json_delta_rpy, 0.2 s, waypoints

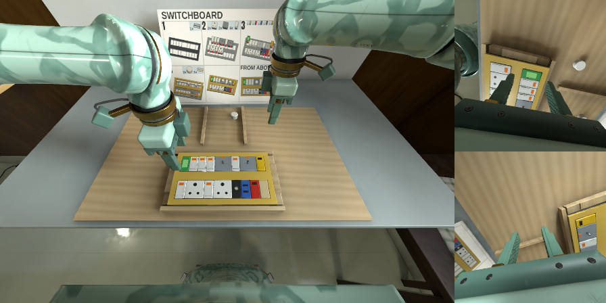R 556 -129 907, -2 -1 -100, -99 12 2, 42. L 422 118 900, 0 -1 -100, 100 0 0, 59. Base. Head 0 54. Camera 215 0 1199, 58 0 -81, 0 -100 0

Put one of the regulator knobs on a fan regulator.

{"right": {"position": {"x": 43.5, "y": 42.0, "z": -11.7}, "rotation": {"roll": 0.0, "pitch": -1.0, "yaw": -3.5}}, "left": {"position": {"x": 16.7, "y": 53.0, "z": 12.4}, "rotation": {"roll": 0.5, "pitch": 0.1, "yaw": 0.0}}, "base": {"forward": 0.1, "left": 0.0, "turn_left": 0.0}}
